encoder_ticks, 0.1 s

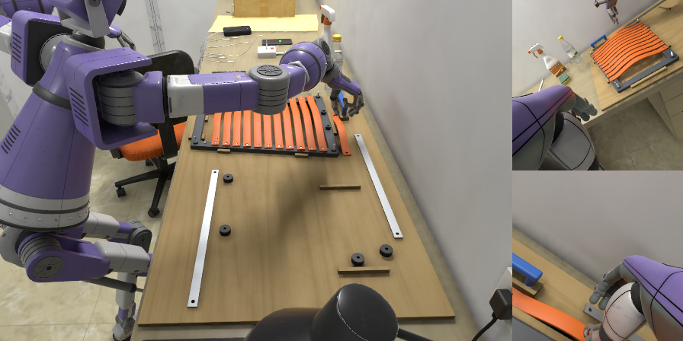R joints 115 33 -86 57 50 -74 73, 718 -305 869, 0 0 -100, 73 -68 0, 27, tips 15 26 124, 24 68 125, 6 69 126, -10 40 66. L joints 100 125 -62 135 122 -54 -28, 303 357 986, 0 0 -100, -82 57 0, 96, tips 15 12 123, 21 -106 124, 4 -106 125, -13 -107 122. Torso joints 349. Base. Camera -215 -932 1479, 53 60 -61, 73 -68 -3
3358,2418,1068,2695,2614,1206,2880,27,15,26,124,24,68,125,6,69,126,-10,40,66,3182,3474,1340,3582,3435,1439,1728,96,15,12,123,21,-106,124,4,-106,125,-13,-107,122,349,0,0,2048

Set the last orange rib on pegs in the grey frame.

3324,2406,1067,2675,2595,1237,2895,28,15,26,124,24,68,125,6,68,126,-10,40,66,3183,3474,1339,3582,3435,1438,1727,96,15,12,123,21,-106,124,4,-106,125,-13,-107,122,349,0,0,2048
